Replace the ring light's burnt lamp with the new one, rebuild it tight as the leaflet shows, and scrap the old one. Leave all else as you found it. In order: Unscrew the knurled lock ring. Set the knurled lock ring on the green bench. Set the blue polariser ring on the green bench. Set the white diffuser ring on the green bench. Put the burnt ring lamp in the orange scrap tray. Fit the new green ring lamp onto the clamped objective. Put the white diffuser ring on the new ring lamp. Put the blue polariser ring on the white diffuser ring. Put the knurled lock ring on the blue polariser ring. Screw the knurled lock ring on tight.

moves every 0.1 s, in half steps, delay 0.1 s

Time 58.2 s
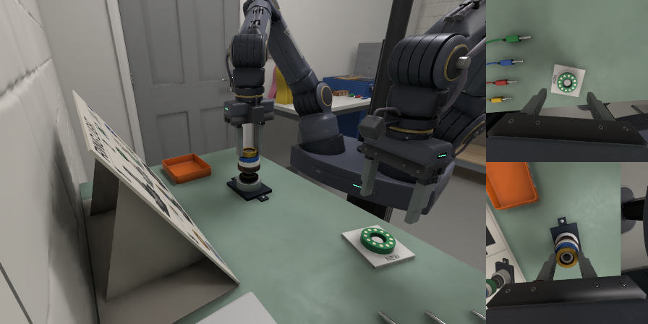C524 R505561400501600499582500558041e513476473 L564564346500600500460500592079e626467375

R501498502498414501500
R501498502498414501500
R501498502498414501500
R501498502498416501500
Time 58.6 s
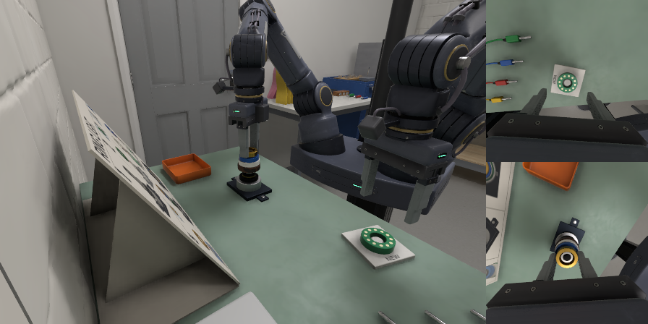C524 R505561400501600500541500591041e511477474 L564564346500600500460500592079e626467375

R501498502498416501500
R501498502498416501500
R501498502498414501500
R501498502498416501500
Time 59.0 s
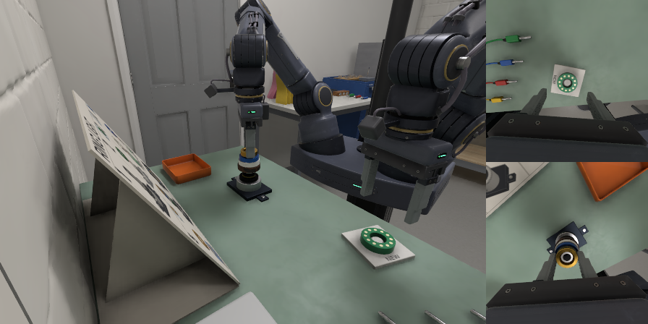C524 R505561400501600500483500599041e508480475 L564564346500600500460500592079e626467375

R501498502498414501500
R501498502498416501500
R501498502498414501500
R501498502500416500500
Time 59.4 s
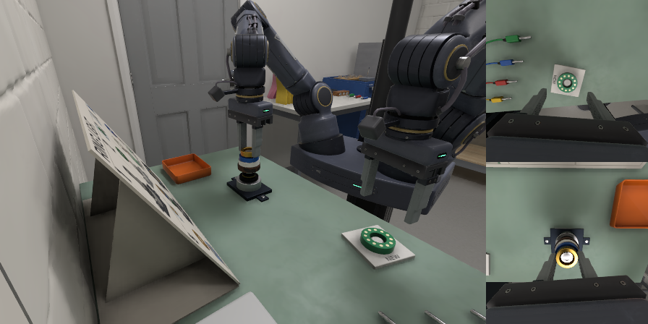C524 R505561400500600500425500566041e504483476 L564564346500600500460500592079e626467375

R501498502500424500500
R501498502500452500500
R501498502500482500500
hold
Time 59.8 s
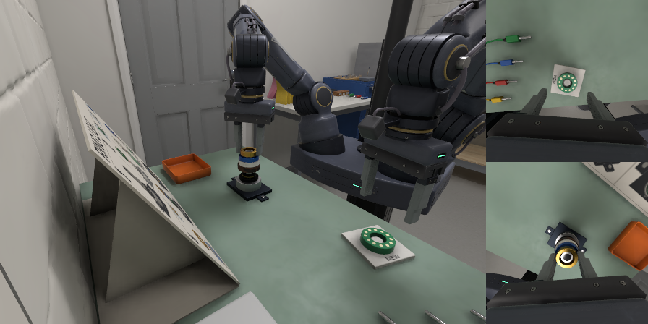C524 R504561400500600500405500530041e502485476 L564564346500600500460500592079e626467375

hold
hold
hold
hold
R501496502
hold
R501498502
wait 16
R501498502500500500522
hold
hold
hold
hold
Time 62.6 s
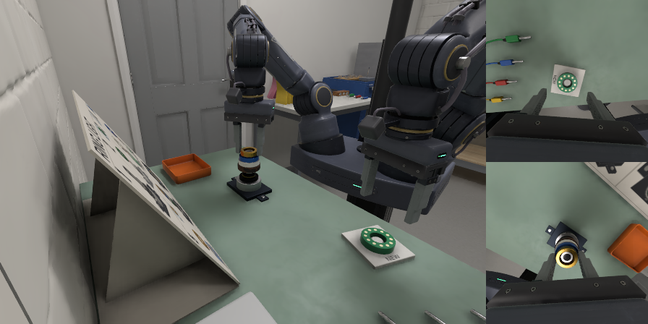C524 R504561400500600500404500529058e502485476 L564564346501600500460500592079e626467375

hold
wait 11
R501500502500506500500
R501500502500528500500
R503498501500552500500
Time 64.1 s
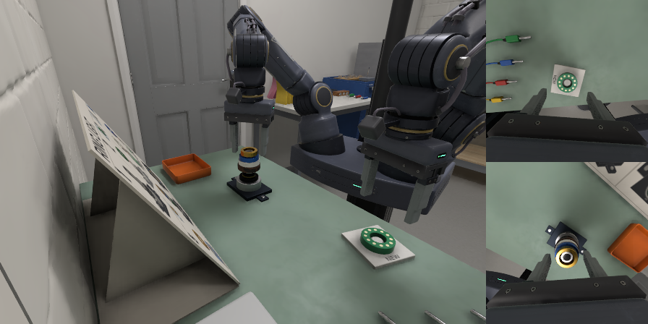C524 R504561400500600501405500532063e503485476 L564564346501600500460500592079e626467375

R503498501500564500500
R503498501500564500500
R500498500500566500500
R501498502500566500500
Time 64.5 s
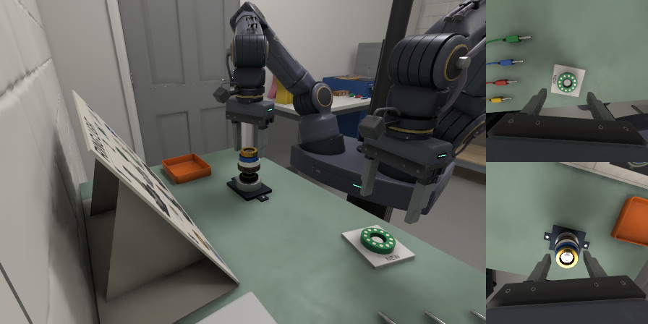C524 R505561400500600501424500565063e505482475 L564564346501600500460500592079e626467375

R501500502500566500500
R501500502500566500500
R501498502500566500500
R501498502500566500500
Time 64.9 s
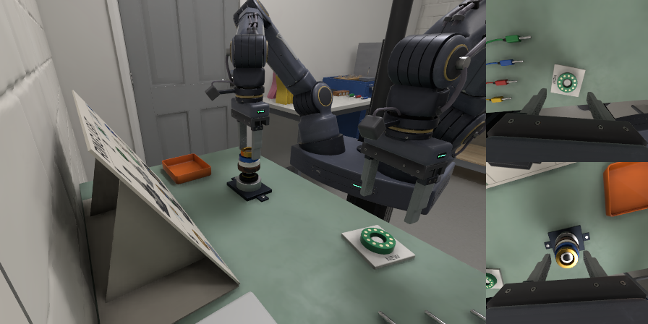C524 R505561400501600500461500592063e508480475 L564564346501600500460500592079e626467375

R504498502500566500500
R503498501500566500500
R501498502500564500500
R501498502500564500500
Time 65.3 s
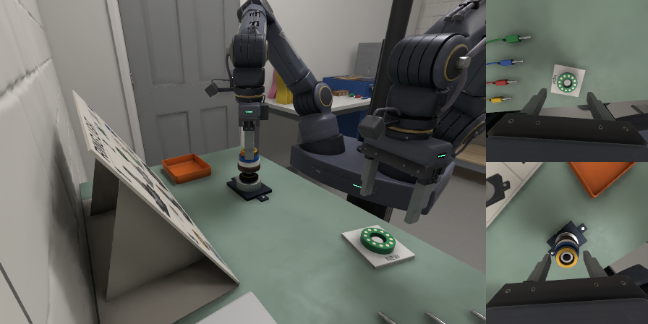C524 R505561400501600500507500600063e510478474 L564564346501600500460500592079e626467375

R501498502500566500500
R500498500500566500500
R500500500500564500500
R501500502500564500500
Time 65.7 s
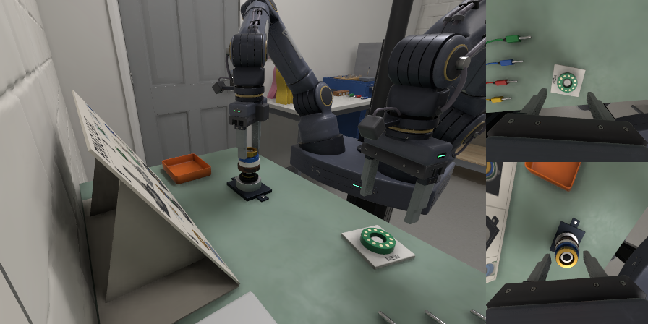C524 R504561400501600500556500583063e514475473 L564564346501600500460500592079e626467375

R502500503500564500500
R501498502500566500500
R501498502500566500500
R501498502500566500500
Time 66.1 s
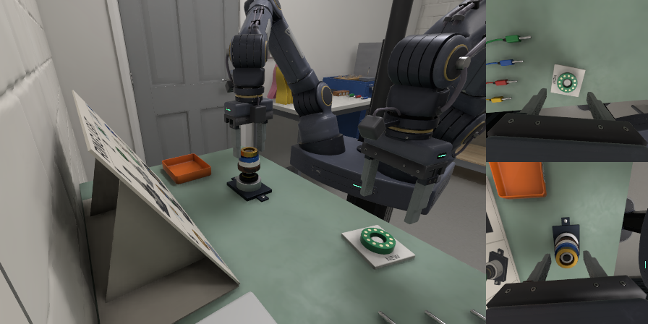C524 R505561400501600499584500554063e516474472 L564564346501600500460500592079e626467375

R501498502500566500500
R503498501500564500500
R501498502500566500500
R501500502500566500500
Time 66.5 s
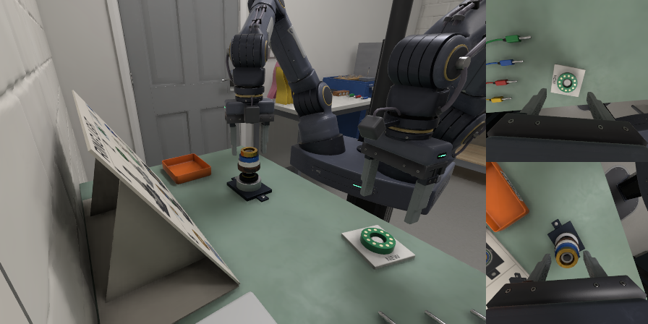C524 R505561400500600499600500505063e519472471 L564564346501600500460500592079e626467375

R501500502500560500500
R501498502500536500500
hold
R501498502
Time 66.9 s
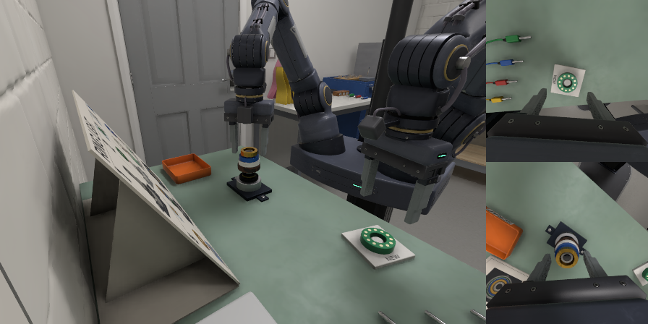C524 R505561400500600499596499472063e520471471 L564564346501600500460500592079e626467375

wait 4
R501498502500500500495
hold
hold
hold
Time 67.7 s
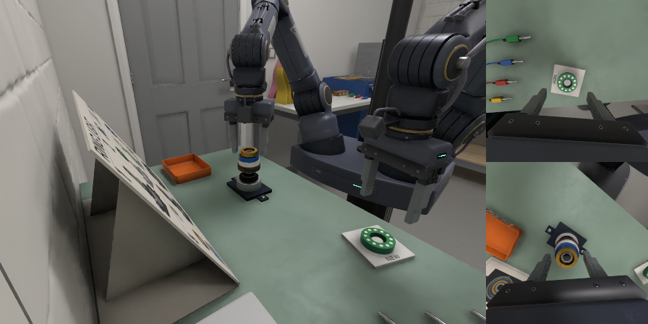C524 R505561400500600499596499472063e520471471 L564564346501600500460500592079e626467375

R501500502500500500495
hold
R501500502500500500495
hold
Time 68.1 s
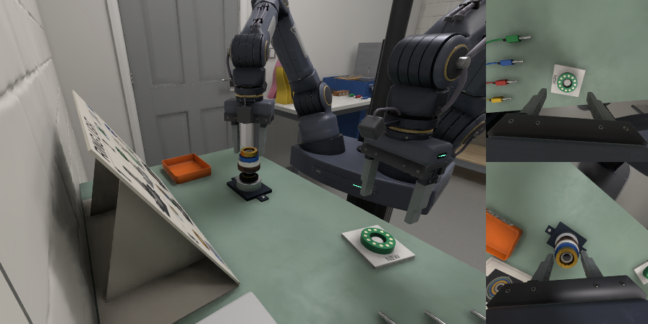C524 R505561400500600499596499472053e520471471 L564564346501600500460500592079e626467375

R503498501500500500495
hold
R501498502500500500495
hold
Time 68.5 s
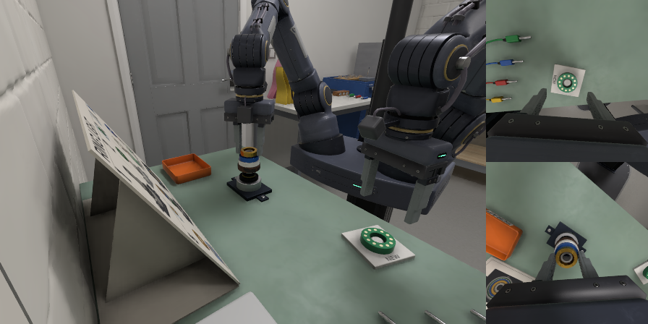C524 R505561400500600499596499472043e520471470 L564564346501600500460500592079e626467375

hold
R503498501500500500495
hold
hold
hold
hold
R501498502
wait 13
R501498502498494501500
R501498502498464501500
R503498501500434500500
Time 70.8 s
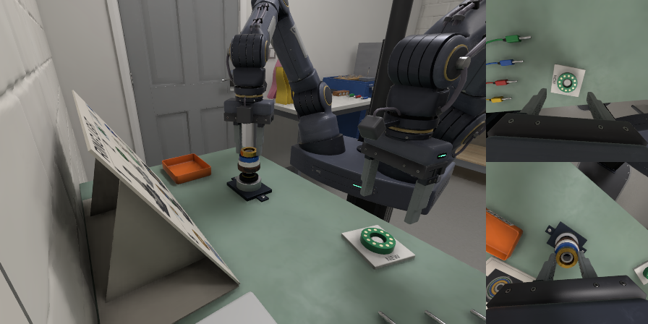C524 R504561400500600499596499473041e520471471 L564564346501600500460500592079e626467375

R503498501500416500500
R503498501500414500500
R501498502500414500500
R501498502500416500500
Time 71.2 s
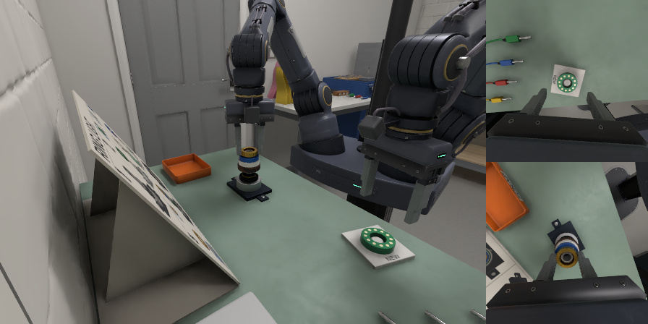C524 R505561400501600499597500524041e518473472 L564564346501600500460500592079e626467375

R501498502500418500500
R501498502500414500500
R501498502500414500500
R501498502500416500500
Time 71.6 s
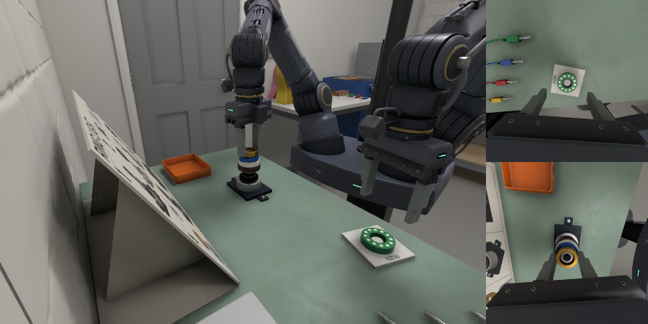C524 R505561400501600500567500575041e515475473 L564564346500600500460500592079e626467375

R501498502500414500500
R501498502500416500500
R501498502500416500500
R501498502500414500500
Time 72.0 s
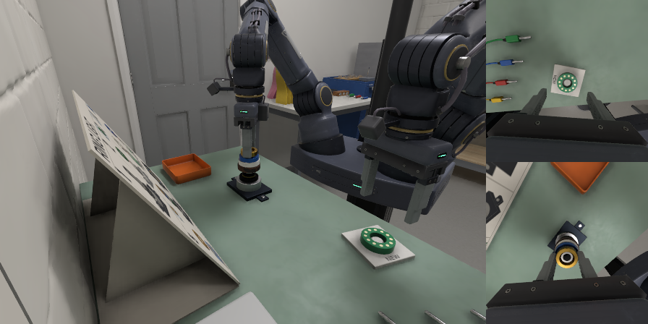C524 R505561400501600500513500599041e512477473 L564564346500600500460500592079e626467375

R501498502500416500500
R501498502500416500500
R501498502500416500500
R501498502498416501500
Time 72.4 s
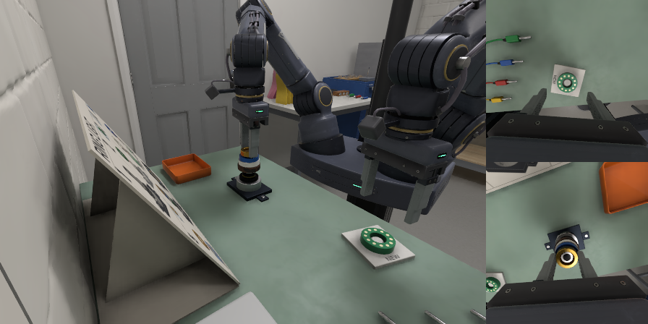C524 R505561400500600501455500589041e509479474 L564564346500600500460500592079e626467375

R501498502498414501500
R501498502500414500500
R501498502500422500500
R501498502500452500500
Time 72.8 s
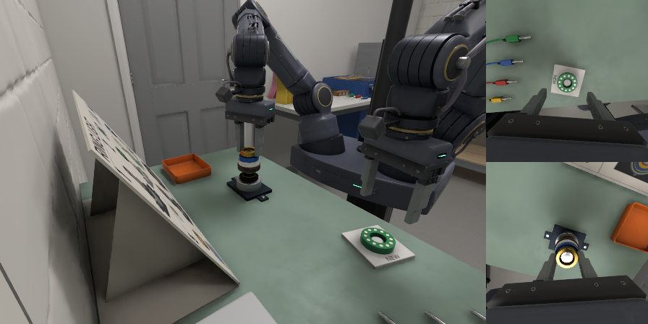C524 R504561400500600501412500548041e506482475 L564564346500600500460500592079e626467375

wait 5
R501496502
hold
R501498502
hold
hold
hold
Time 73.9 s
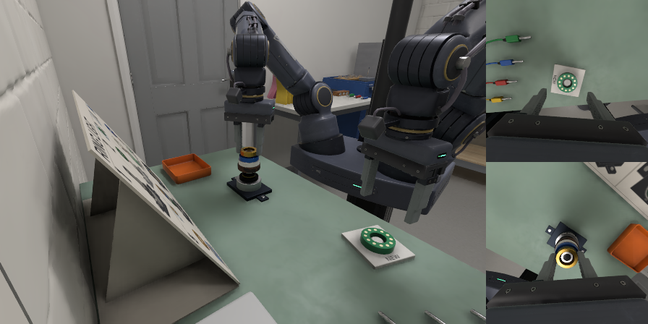C524 R504561400500600501404500529041e505483476 L564564346501600500460500592079e626467375

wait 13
R501498502500500500522
hold
hold
hold
hold
hold
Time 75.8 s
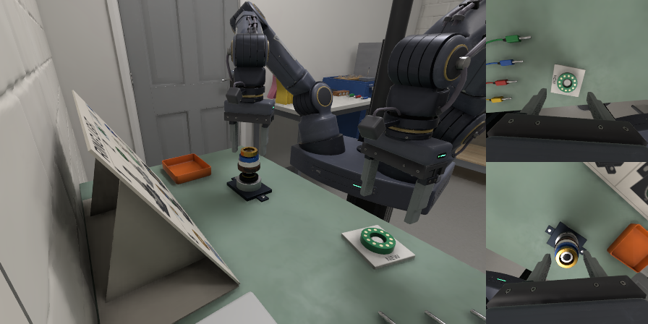C524 R504561400500600501404500529063e504483476 L564564346501600500460500592079e626467375

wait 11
R501500502500506500500
R501500502500528500500
R503498501500552500500
R503498501500564500500
R501498502500566500500
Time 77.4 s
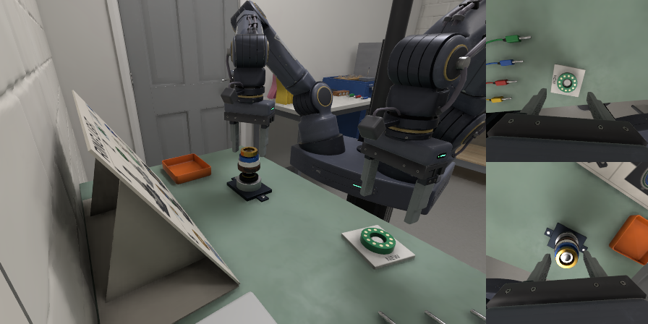C524 R504561400500600501411500545063e506482475 L564564346501600500460500592079e626467375

R501498502500566500500
R501498502500566500500
R501498502500566500500
R501500502500564500500
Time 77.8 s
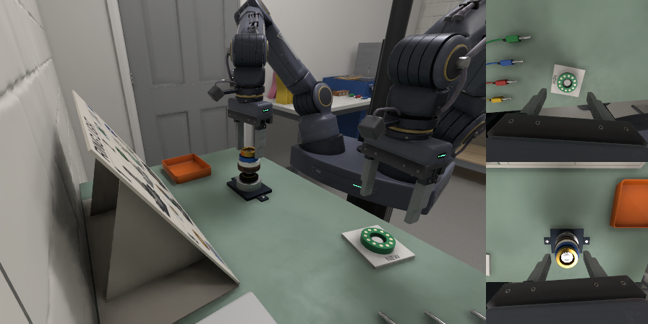C524 R504561400500600501441500581063e508479474 L564564346501600500460500592079e626467375

R501500502500564500500
R501500502500564500500
R501498502500566500500
R501498502500566500500
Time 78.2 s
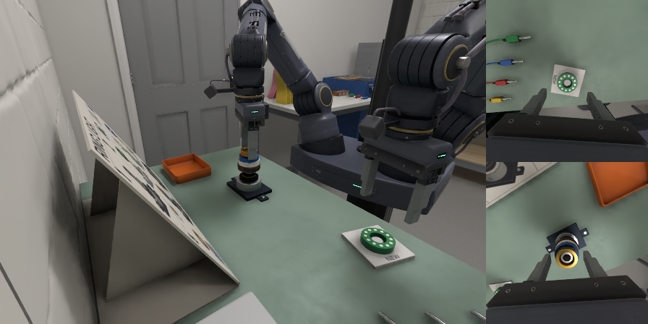C524 R504561400501600500484500599063e511477474 L564564346501600500460500592079e626467375

R503498501500564500500
R503498501500564500500
R503498501500566500500
R501498502500566500500
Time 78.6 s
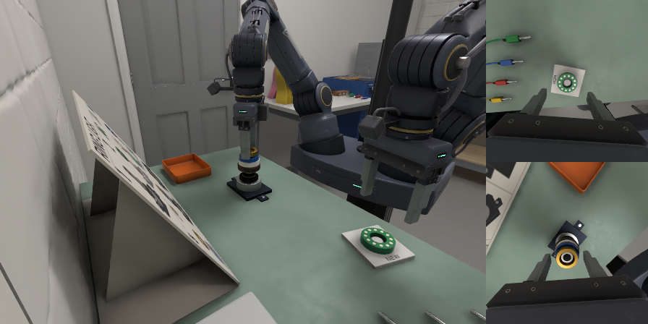C524 R505561400501600500535500594063e514475473 L564564346501600500460500592079e626467375

R501498502500564500500
R501500502500564500500
R501500502500564500500
R501498502500566500500
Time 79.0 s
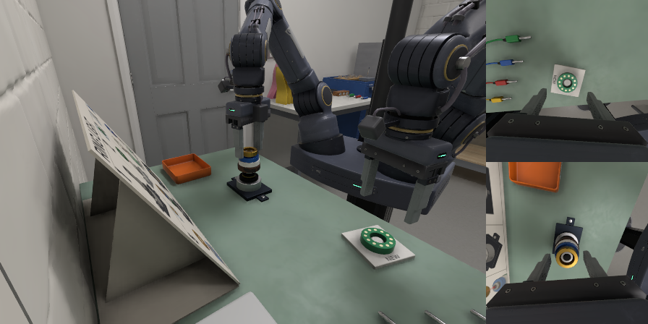C524 R505561400501600500569500572063e516474472 L564564346501600500460500592079e626467375

R501498502500566500500
R501498502500566500500
R503498501500566500500
R501498502500566500500
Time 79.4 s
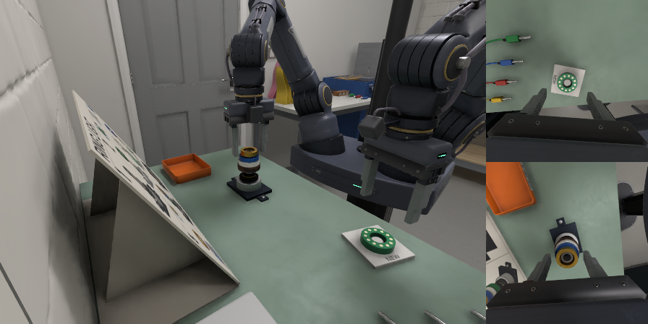C524 R505561400501600499594499533063e519472471 L564564346501600500460500592079e626467375

R501500502500566500500
R501500502499564498500
R501498502500558500500
R501498502500538500500
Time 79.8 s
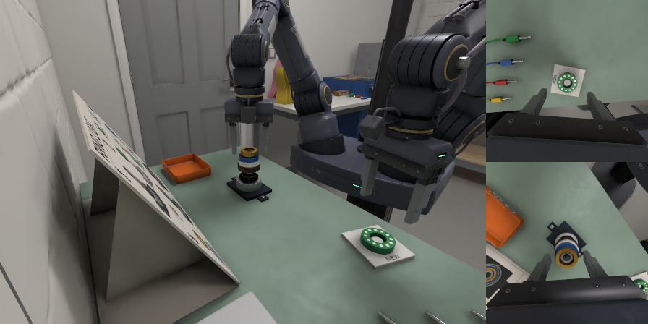C524 R505561400501600499598499482063e522471470 L564564346501600500460500592079e626467375

hold
hold
hold
hold
hold
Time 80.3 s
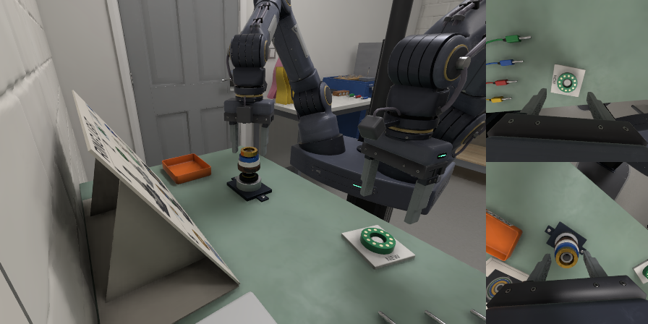C524 R505561400501600499596499471063e522471470 L564564346501600500460500592079e626467375

hold
R501498502500500500495
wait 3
R501498502500500500495
hold
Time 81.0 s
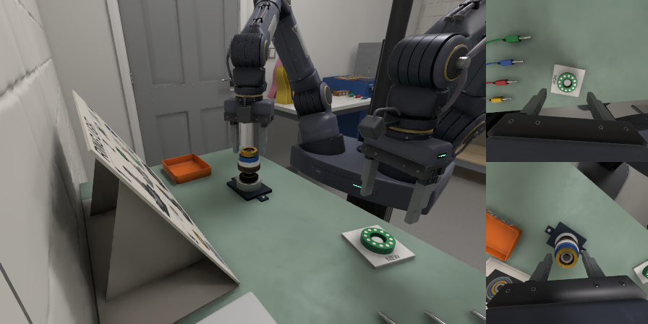C524 R505561400501600499596499471054e522471470 L564564346500600500460500592079e626467375

R501500502500500500495
R501500502
R501500502500500500495
R501498502
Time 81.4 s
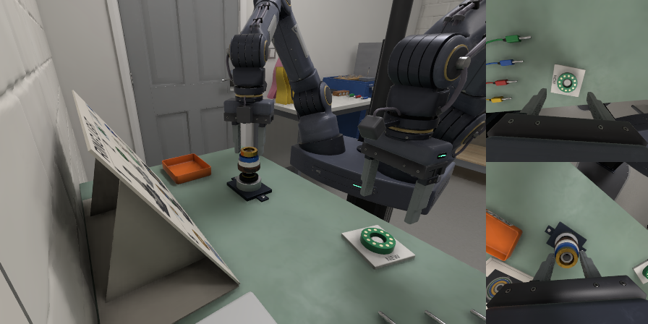C524 R505561400501600499596499471044e522471470 L564564346501600500460500592079e626467375

R501498502498500501495
hold
R501498502500500500495
hold
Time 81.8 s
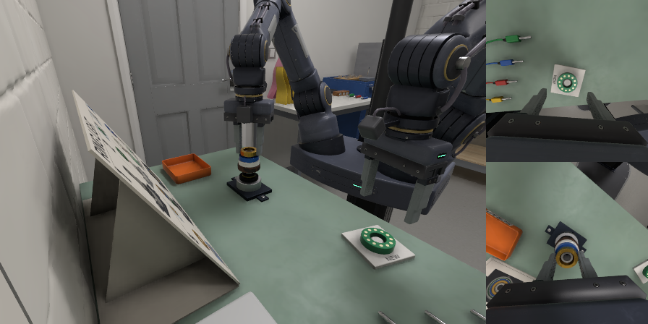C524 R504561400501600498596499471041e522471470 L564564346501600500460500592079e626467375

hold
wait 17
R501498502500492500500
R501498502500464500500
R501498502500434500500
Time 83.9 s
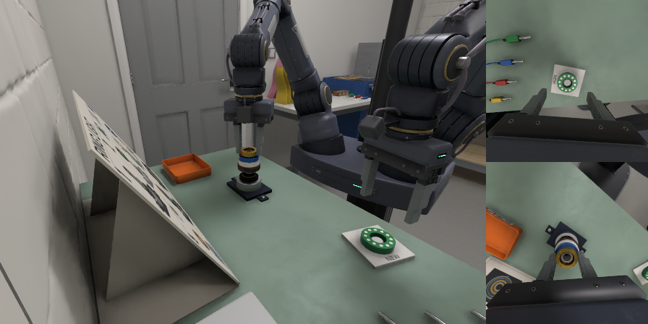C524 R504561400501600499597499475041e522471470 L564564346500600500460500592079e626467375

R501498502500418500500
R501498502498416501500
R501498502498416501500
R501498502500414500500
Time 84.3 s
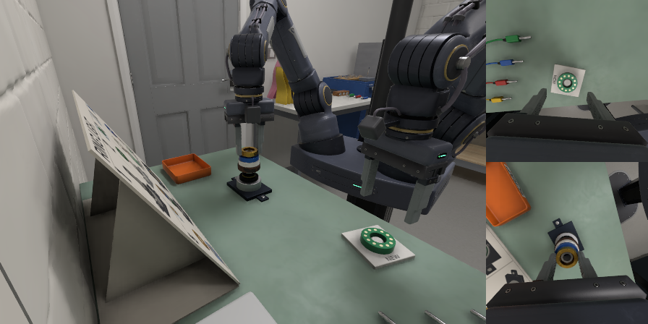C524 R505561400501600499592499539041e519472471 L564564346500600500460500592079e626467375

R501498502500416500500
R501498502498416501500
R501498502498416501500
R501498502498414501500
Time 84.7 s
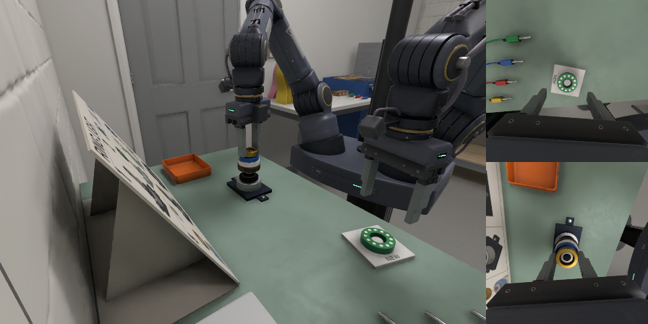C524 R505561400502600500555499583041e516474472 L564564346500600500460500592079e626467375

R501498502498414501500
R501498502498414501500
R501498502498414501500
R501498502498416501500
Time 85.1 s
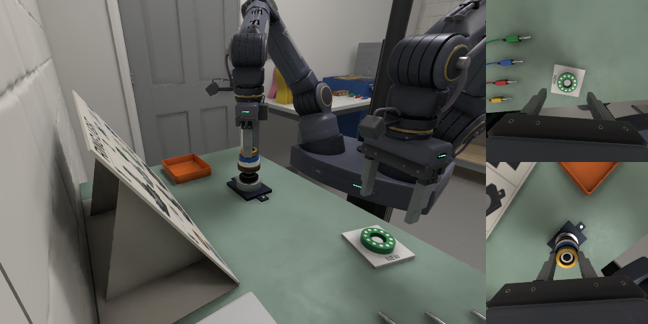C524 R505561400501600501506499600041e513476473 L564564346500600500460500592079e626467375

R501498502498416501500
R501498502498416501500
R501498502498416501500
R501498502500416500500
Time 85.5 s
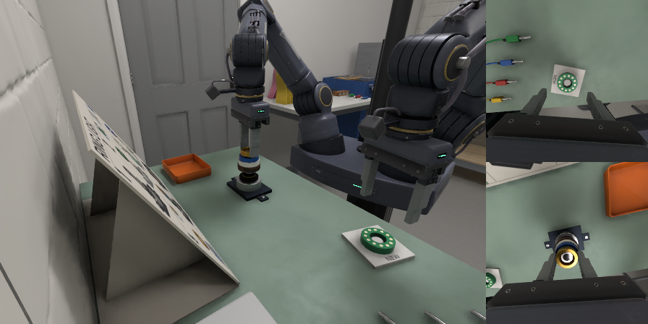C524 R505561400500600501442499582041e510478474 L564564346500600500460500592079e626467375

R501498502500416500500
R501498502500414500500
R501498502500422500500
R503498501500452500500
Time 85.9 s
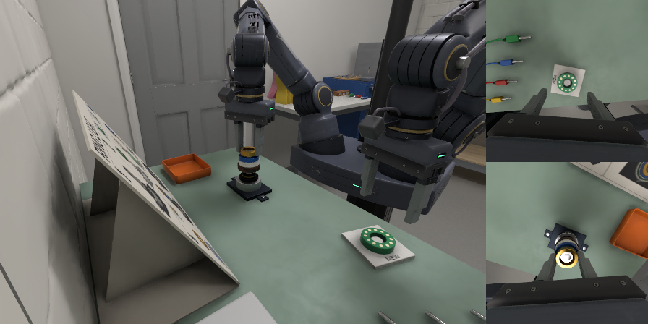C524 R504561400500600501409499542041e507480475 L564564346500600500460500592079e626467375

hold
hold
R501498502500500500500
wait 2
R503496501
hold
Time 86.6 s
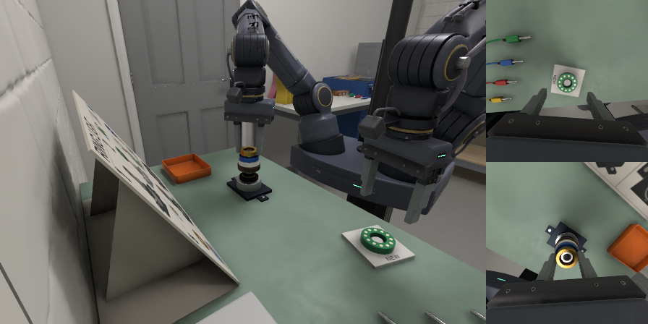C524 R504561400500600501404499528041e506481475 L564564346501600500460500592079e626467375

hold
R503496501
hold
R503494501
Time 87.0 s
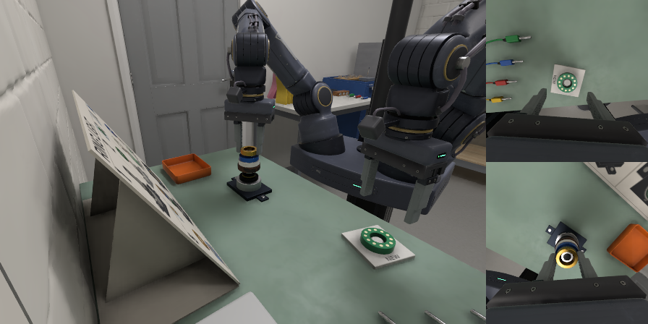C524 R505561400500600501404499528041e506481475 L564564346501600500460500592079e626467375

hold
hold
R501496502
hold
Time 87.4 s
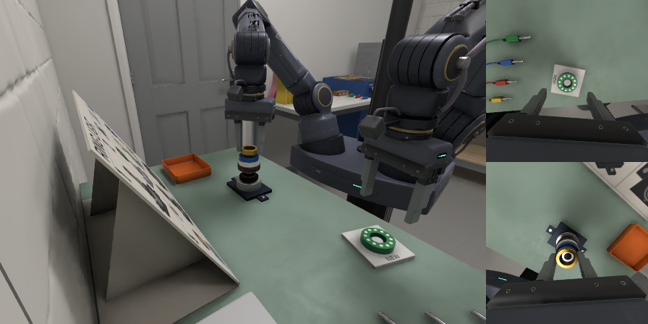C524 R505560400500600501404499528041e506481475 L564564346501600500460500592079e626467375

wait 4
R501498502
R501496502500500500490
R500492500
R500486500497500499500
